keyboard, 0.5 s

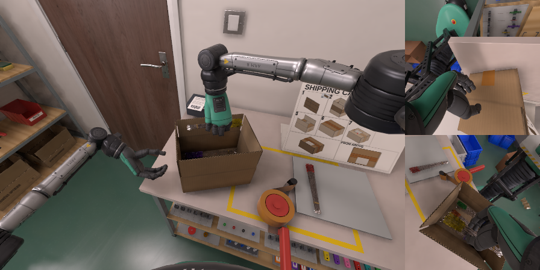R 62 384 418, 0 89 45, 20 44 -88, 14, tips 15 31 124, 21 61 125, 4 61 125, -12 59 121, -28 57 109. L -143 502 351, 99 3 16, -6 -84 54, 36, tips 15 -21 124, 21 -72 125, 4 -72 125, -12 -73 122, -28 -74 109. Base. Head 0 45. Camera 1430, 0 72 69, 100 0 0

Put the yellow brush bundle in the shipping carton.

R> f81 w3 i1 x14 L> x1
